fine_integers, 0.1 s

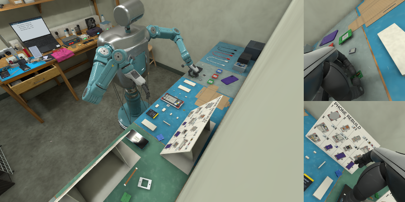R 448 -289 299, 0 0 -100, 100 0 0, 96, tips 15 -12 123, 21 106 124, 4 106 125. L 474 402 -3, -1 -1 -100, -95 -30 2, 3, tips 18 -33 107, 19 -58 107, 6 -43 68. Base. Camera 877 -686 846, -45 51 -73, 77 64 -2
44768,-28852,29863,22206,22217,-4,9600,1504,-1194,12310,2121,10564,12425,405,10617,12530,47430,40225,-350,25218,-18506,-108,272,1786,-3291,10670,1872,-5789,10738,622,-4338,6810,0,0,0

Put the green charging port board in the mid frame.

44781,-28842,29858,22206,22218,-6,9600,1501,-1189,12311,2123,10560,12426,403,10614,12531,47429,40225,350,25203,-18531,-143,49,1795,-3784,10422,1939,-5205,10525,622,-4338,6510,4,-17,0
